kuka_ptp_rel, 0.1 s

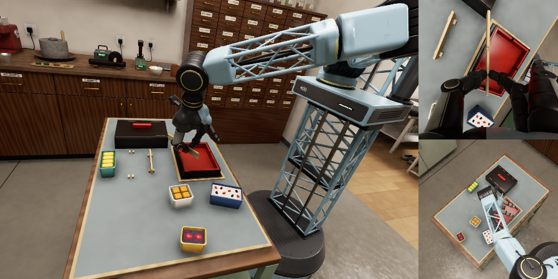R joints -47 75 -67 95 57 65 129, 725 11 103, -16 -24 -96, -94 -26 22, 0, tips 0 -14 175, 30 102 174, 0 9 178, -30 102 174. Torso joints 650. Camera 1006 585 497, -46 -74 -49, -88 44 16

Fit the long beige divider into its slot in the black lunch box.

PTP_REL {A1 0.28, A2 0.14, A3 -0.02, A4 -0.04, A5 0.53, A6 1.57, A7 4.37}
GRIP(0.6)
